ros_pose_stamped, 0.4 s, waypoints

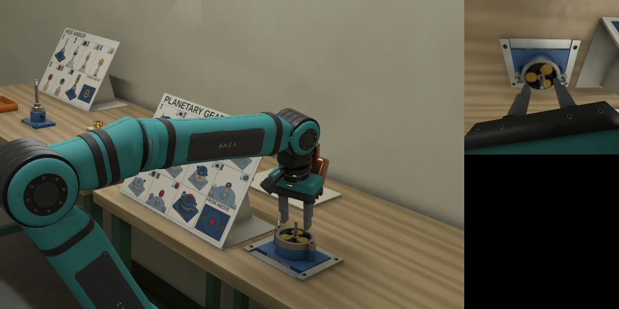R 200 -267 93, 15 -15 -98, 70 71 0, 46. Base. Camera -1027 165 696, 92 -21 -33, -20 -98 5
pose: {position: {x: 0.2004, y: -0.2671, z: 0.0928}, orientation: {x: 0.377, y: 0.920, z: -0.040, w: 0.097}}
gripper: {position: 0.0464}
base: {forward: 0.0000, left: 0.0000, turn_left: 0.000}

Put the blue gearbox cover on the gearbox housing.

pose: {position: {x: 0.2407, y: -0.3032, z: 0.1287}, orientation: {x: 0.361, y: 0.925, z: -0.053, w: 0.105}}
base: {forward: 0.0000, left: -0.0002, turn_left: 0.000}
